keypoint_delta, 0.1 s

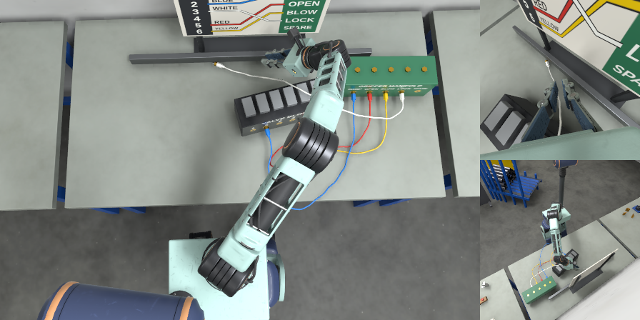R 91 1206 579, -56 76 34, 51 -1 86, 14. Base. Camera 1352, 0 98 20, 100 0 0

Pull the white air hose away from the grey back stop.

R453523520499503481492503484
